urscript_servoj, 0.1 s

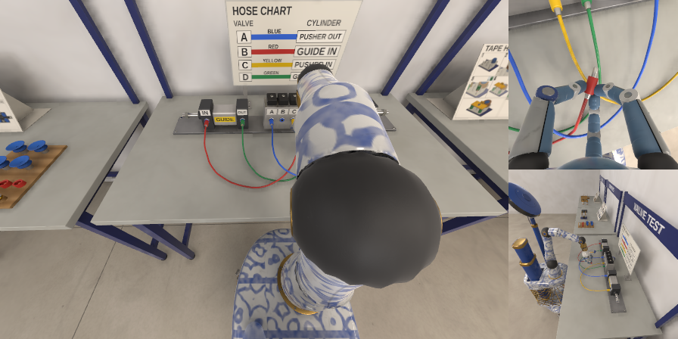R joints 71 -14 64 112 3 56 125, 458 -32 93, 29 -22 -93, -66 -75 -3, 8, tips 0 -20 146, 7 5 144, -6 6 142. Torso joints 338. Base. Head 0 53. Camera 15 151 505, 61 0 -79, 0 -100 0
servoj([1.2328, -0.2526, 1.1137, 1.9593, 0.0467, 0.9736, 2.1870])
rq_move(240)
set_thumb([0.000, -0.020, 0.146])
set_index([0.007, 0.005, 0.144])
set_middle([-0.006, 0.006, 0.142])
set_torso([0.338])
set_base([0.000, 0.000, 0.0000])
set_head([0.0005, 0.9181])

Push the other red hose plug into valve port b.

servoj([1.2193, -0.1623, 1.1738, 1.9269, -0.0049, 0.9388, 2.1195])
rq_move(255)
set_thumb([0.000, 0.000, 0.136])
set_index([-0.001, -0.008, 0.137])
set_middle([0.005, -0.006, 0.133])
set_base([0.000, 0.000, -0.0001])
